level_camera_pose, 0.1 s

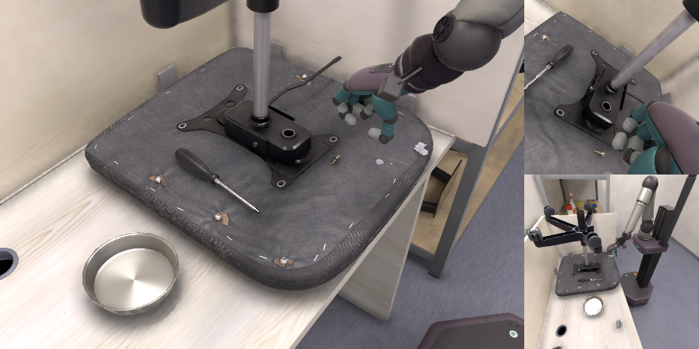R 151 540 658, -1 100 2, -69 -2 73, 15, tips 17 25 107, 17 66 108, 6 44 74, -10 40 66, -21 39 60. Camera 740, 0 69 72, 100 1 0
R538635414499600502431498573015t500500500i500500500m500500500r500500500l500500500

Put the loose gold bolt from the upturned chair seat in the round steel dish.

R535645426498600503437497577009t501505500i501498500r500500501l501500500
